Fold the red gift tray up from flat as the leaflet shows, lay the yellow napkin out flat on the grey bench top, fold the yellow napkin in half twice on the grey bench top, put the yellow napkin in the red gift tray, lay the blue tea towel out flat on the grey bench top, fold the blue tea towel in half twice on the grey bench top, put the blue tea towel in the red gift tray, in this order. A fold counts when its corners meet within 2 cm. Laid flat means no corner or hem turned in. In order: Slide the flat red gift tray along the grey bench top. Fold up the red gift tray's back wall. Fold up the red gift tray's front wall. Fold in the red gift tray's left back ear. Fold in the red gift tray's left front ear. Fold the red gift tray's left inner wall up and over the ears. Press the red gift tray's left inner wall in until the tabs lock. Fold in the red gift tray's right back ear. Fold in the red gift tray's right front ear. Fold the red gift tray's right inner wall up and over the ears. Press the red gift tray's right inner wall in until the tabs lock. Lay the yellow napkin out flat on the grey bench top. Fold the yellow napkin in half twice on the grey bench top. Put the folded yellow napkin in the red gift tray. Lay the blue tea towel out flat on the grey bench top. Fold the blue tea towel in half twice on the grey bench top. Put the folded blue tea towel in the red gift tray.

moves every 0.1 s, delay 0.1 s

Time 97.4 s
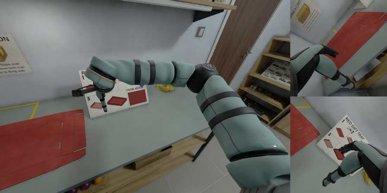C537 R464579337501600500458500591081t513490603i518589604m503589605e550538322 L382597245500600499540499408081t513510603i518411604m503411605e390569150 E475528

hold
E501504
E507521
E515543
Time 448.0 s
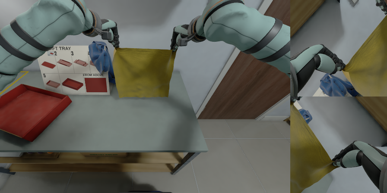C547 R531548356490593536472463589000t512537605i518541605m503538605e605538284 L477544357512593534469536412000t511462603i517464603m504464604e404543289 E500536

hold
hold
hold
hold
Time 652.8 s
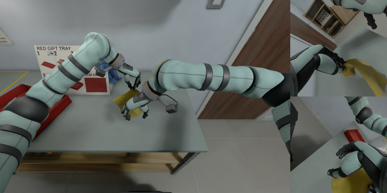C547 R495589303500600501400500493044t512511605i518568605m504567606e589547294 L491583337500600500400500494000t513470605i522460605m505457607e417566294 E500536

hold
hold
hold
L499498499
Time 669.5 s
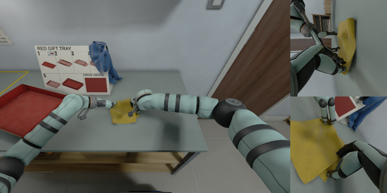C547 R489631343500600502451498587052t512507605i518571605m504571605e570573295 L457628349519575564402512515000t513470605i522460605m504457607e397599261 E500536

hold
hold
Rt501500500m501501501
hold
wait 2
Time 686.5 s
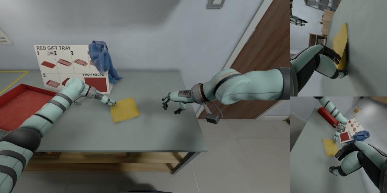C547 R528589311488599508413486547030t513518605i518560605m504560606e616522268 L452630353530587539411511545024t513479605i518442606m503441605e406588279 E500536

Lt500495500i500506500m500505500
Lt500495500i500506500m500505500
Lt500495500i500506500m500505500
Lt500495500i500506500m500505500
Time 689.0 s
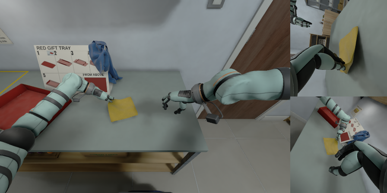C547 R528589311488599508413486547030t513518605i518560605m504560606e616522268 L454619351529587540411509544000t511465606i518456606m503462603e402584278 E500536

L507474494501497503500
L507474494502498503500
L507473495502497503500
L507473494501497503500
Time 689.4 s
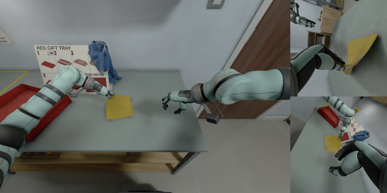C547 R528589311488599508413486547030t513518605i518560605m504560606e616522268 L457608350522587544408503540000t511465606i518456606m503462603e398580277 E500536

L507474493501498503500
L507473493501497502500
L505473493501497502500
L504473492500497501500
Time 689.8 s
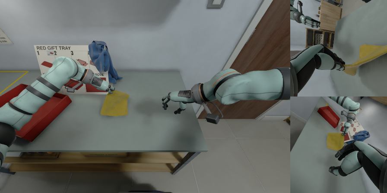C547 R528589311488599508413486547030t513518605i518560605m504560606e616522268 L459597347517587546407499536000t511465606i518456606m503462603e395574278 E500536

L503473491500497500500
L501473491500497500500
L502473491500497500500
L502473492500496499500
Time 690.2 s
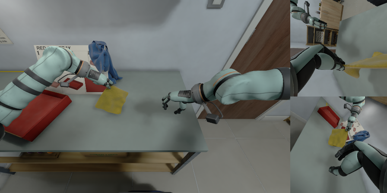C547 R528589311488599508413486547030t513518605i518560605m504560606e616522268 L460585343514587547405498531000t511465606i518456606m503462603e393568278 E500536

L502473492500496499500
L502473491500497500500
L501472491500497500500
L501473490499497500500
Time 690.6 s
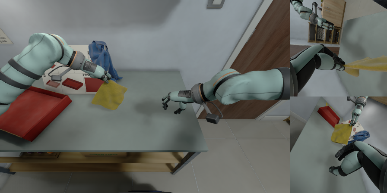C547 R528589311488599508413486547030t513518605i518560605m504560606e616522268 L461575341512587548403499526000t511465606i518456606m503462603e391563277 E500536

L500473490499497500500
L501474491500497500500
L501479493500497500500
L501484494500498500500
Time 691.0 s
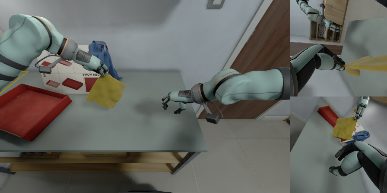C547 R528589311488599508413486547030t513518605i518560605m504560606e616522268 L461564337509587548402499521000t511465606i518456606m503462603e389554277 E500536

L501491497
hold
L500498499
hold
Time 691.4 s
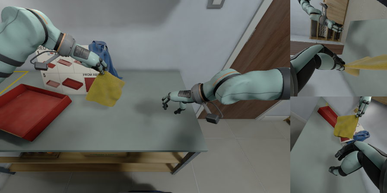C547 R528589311488599508413486547030t513518605i518560605m504560606e616522268 L461562336509587548402499520000t511465606i518456606m503462603e389553277 E500536

hold
hold
hold
hold
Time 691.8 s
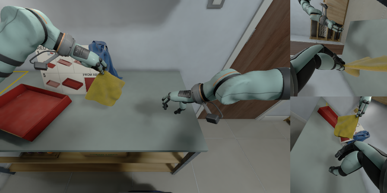C547 R528589311488599508413486547030t513518605i518560605m504560606e616522268 L461562336509587548402499520000t511465606i518456606m503462603e389553277 E500536

hold
hold
hold
hold
hold
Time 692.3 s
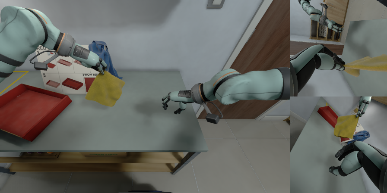C547 R528589311488599508413486547030t513518605i518560605m504560606e616522268 L461562336509587548402499520000t511465606i518456606m503462603e389553277 E500536

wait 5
B500503500
B500510500
B501518500
R495498499500500499500 B501525500
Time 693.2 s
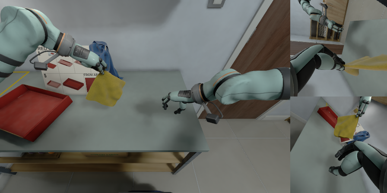C547 R528589311488599508413485547030t513518605i518560605m504560606e616522268 L461561336508587548402498520000t511465606i518456606m503462603e389553277 E500536

R495499499 L495500499 B501532500
B501539500
B501544500
B501549500
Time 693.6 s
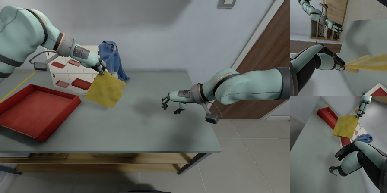C547 R528589311489599508413486547030t513518605i518560605m504560606e616522268 L461562336509587548402499520000t511465606i518456606m503462603e389553277 E500536

B501555500
R498498499 B502560500
B502563500
B502565500
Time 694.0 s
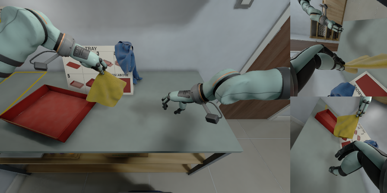C547 R528589311489599508413486547030t513518605i518560605m504560606e619522268 L461562336509587548402499520000t511465606i518456606m503462603e392553277 E500536

B502568499
B502570499
B502571500
B502571500
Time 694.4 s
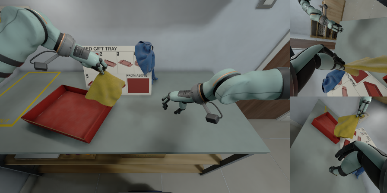C547 R528589311489599508413486547030t513518605i518560605m504560606e616522268 L461562336509587548402499520000t511465606i518456606m503462603e389553277 E500536

B501571500
B501569500
B502567500
B502564500
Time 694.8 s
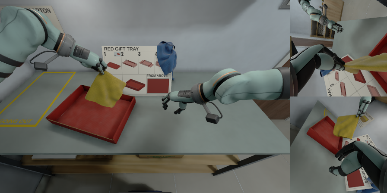C547 R528589311489599508413486547030t513518605i518560605m504560606e617522268 L461562336509587548402499520000t511465606i518456606m503462603e390553277 E500536

B502561500
B502557500
B501552500
B501547500
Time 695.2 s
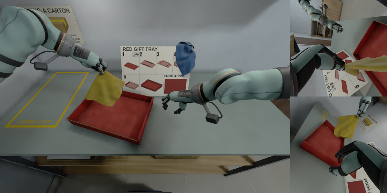C547 R528589311489599508413487547030t513518605i518560605m504560606e617522268 L462562336509587548402499520000t511465606i518456606m503462603e390553277 E500536

B501541500
B501535500
B501528500
B501521500
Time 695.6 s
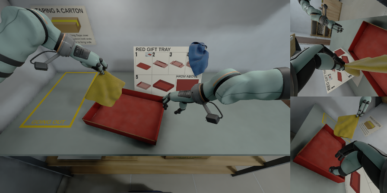C547 R529589311489599508413487547030t513518605i518560605m504560606e617522268 L462562336509587548402499520000t511465606i518456606m503462603e390553277 E500536

B500514500
B500507499
hold
hold
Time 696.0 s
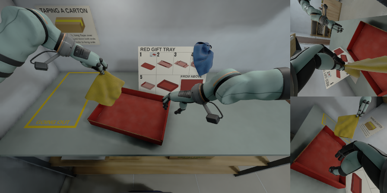C547 R529589311489599508413486547030t513518605i518560605m504560606e617522268 L462562336509587548402499520000t511465606i518456606m503462603e390553277 E500536

hold
hold
hold
hold
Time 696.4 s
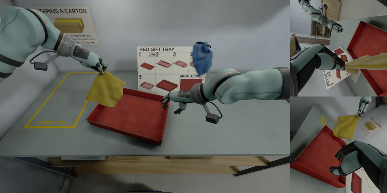C547 R528589311489599508413486547030t513518605i518560605m504560606e616522268 L461562336509587548402499520000t511465606i518456606m503462603e389553277 E500536

hold
hold
hold
hold
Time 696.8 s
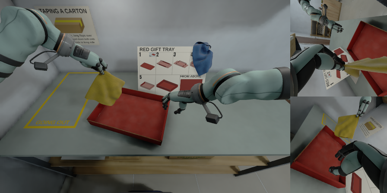C547 R528589311489599508413486547030t513518605i518560605m504560606e616522268 L461562336509587548402499520000t511465606i518456606m503462603e389553277 E500536

hold
hold
hold
hold
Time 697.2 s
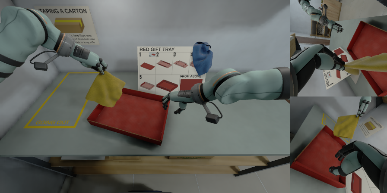C547 R528589311489599508413486547030t513518605i518560605m504560606e616522268 L461562336509587548402499520000t511465606i518456606m503462603e389553277 E500536

hold
hold
R502498499 L499499498500497500500
R503498498 L497499497500493500500
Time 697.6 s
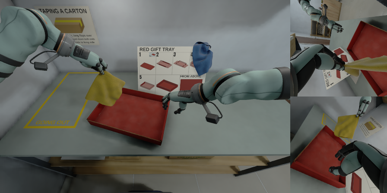C547 R529589311489599508413486547030t513518605i518560605m504560606e616522268 L461562336508587548402499518000t511465606i518456606m503462603e389553276 E500536

R505498497 L496500496500488500500
R506498497 L494501496500485500500
R507498498 L493501496501484500500
R507498498 L493501496501484500500
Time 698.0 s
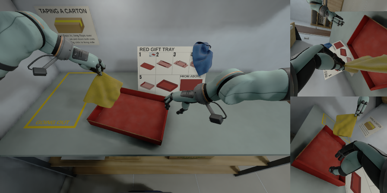C547 R531588310489599508413486547030t513518605i518560605m504560606e618522266 L459563335499587549400499501000t511465605i518456606m503462603e386552274 E500536

R507498498 L494501496500484500500
R508497498 L494502496500484500500
R507497497 L494501495500484500500
R506498497 L494501495500484500500
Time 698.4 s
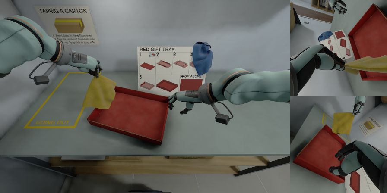C547 R534588310489599508413486547030t513518605i518560605m504560606e620522263 L455564334486587547404499473000t510465605i518456606m503462603e382548269 E500536

R507498498 L494501495500484500500
R507498498 L494501496500485500500
R507498498 L494502496500484500500
R507498498 L494501496500484500500
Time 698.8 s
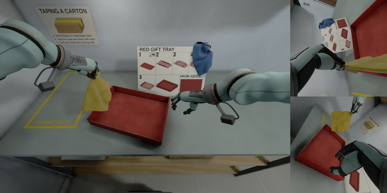C547 R537587309489599508413486547030t513518605i518560605m504560606e622523260 L452565332475587542413499450000t510464605i518456606m503462603e382545268 E500536

R507499498 L494501496500484500500
R507499497 L494501496500484500500
R507498497 L493500497500484500500
R506497498 L493501497500484500500
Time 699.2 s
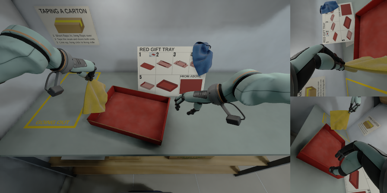C547 R541587309489599508413486547030t513518605i518560605m504560606e624524257 L449567331466587534428499431000t510464605i518456606m503462603e382542268 E500536

R507497498 L493501497500484500500
R507498498 L494500496500484501500
R507498498 L495503496500485501500
R507498498 L497507497500486500500
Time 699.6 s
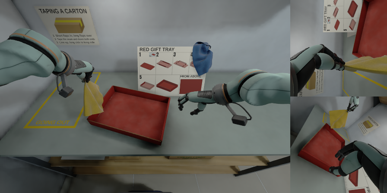C547 R544587308489599508413486547030t513518605i518560605m504560606e626524254 L446568330458587525447499415000t510464605i518456606m503462603e384540270 E500536

R506498498 L498511498500488500500
R506498498 L498515498500490500500
R507498498 L499518499500491500500
R507498498 L500518499500492500500
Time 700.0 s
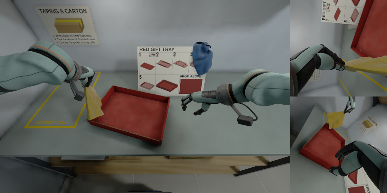C547 R546587308489599508413486547030t513518605i518560605m504560606e627524252 L445574330455587519460499408000t510464605i518456606m503462603e385541272 E500536

R505498498 L500515499500493500500
R503498498 L501511499500495500500
hold
R500498499 L500500498
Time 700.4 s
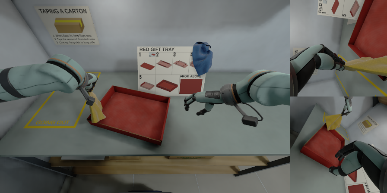C547 R548586308489599508413486547030t513518605i518560605m504560606e628525250 L446580330453587514469499405000t510464605i518456606m503462603e387544275 E500536

hold
hold
hold
hold
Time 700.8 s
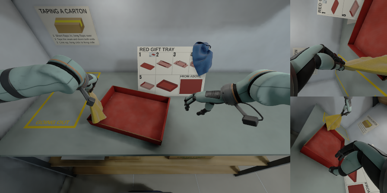C547 R548586308489599508413486547030t513518605i518560605m504560606e628525250 L446580330453587514468499405000t510464605i518456606m503462603e387544275 E500536

hold
R499499499 L499499499
hold
hold
hold
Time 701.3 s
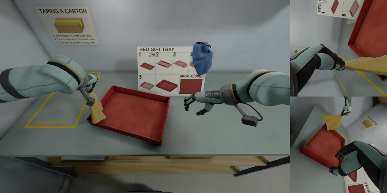C547 R548586308489599508413486547030t513518605i518560605m504560606e628525250 L445581330453587514468499405000t510464605i518456606m503462603e387544275 E500536

hold
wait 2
L501499500499500503500
L502500502498500506500
L505501504496500508500
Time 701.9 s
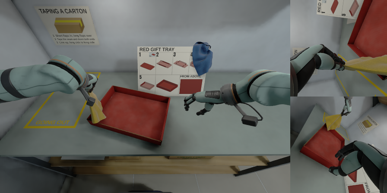C547 R548586308489599508413486547030t513518605i518560605m504560606e628525250 L445581330452587514468497405000t510464605i518456606m503462603e388544276 E500536

L506502505495500510500
L507503505494500511500
L508503505494500511500
L508503505494500511500
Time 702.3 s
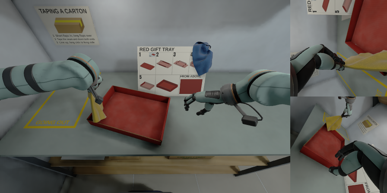C547 R548586308489599508413486547030t513518605i518560605m504560606e628525250 L447582332440580507470486406000t510464605i518456606m503462603e395543283 E500536

L507503504494500511500
L507503504495500511500
L507502504495500511500
R499498499 L505501503496500509500
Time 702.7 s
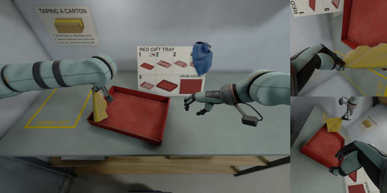C547 R548586308489599508413486547030t513518605i518560605m504560606e628525250 L450584335425567500474471408000t510464605i518456606m503462603e407541291 E500536

L503500502497500506500
L501500501
hold
hold
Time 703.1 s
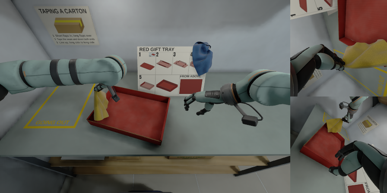C547 R548586308489599508413486547030t513518605i518560605m504560606e628525250 L452585336421561497477465409000t510464605i519456606m503462603e410540292 E500536

L499498498500500500500
hold
hold
hold
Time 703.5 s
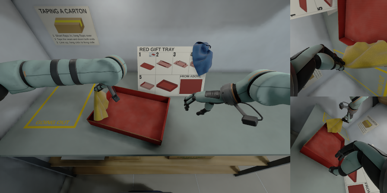C547 R548586308489599508413486547030t513518605i518560605m504560606e628525250 L452585336421561497477465409000t510464605i519456606m503462603e410540292 E500536

hold
hold
hold
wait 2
L503501500
